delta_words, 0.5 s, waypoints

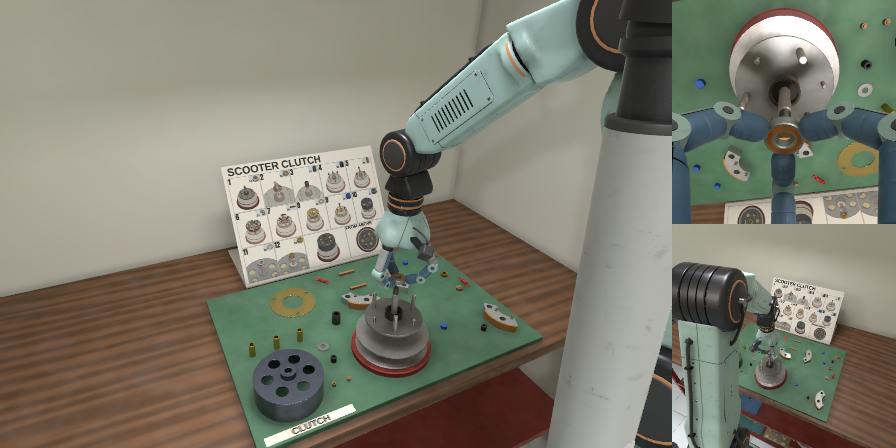R 120 477 661, 0 100 0, -97 0 24, 23, tips 0 -20 132, 18 10 132, -16 9 132. Base. Camera 654, 1 48 88, 100 -1 0

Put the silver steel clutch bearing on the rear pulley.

R left 1 down 10 away 1 close 15t500502498i495498497m505498498 B500500500
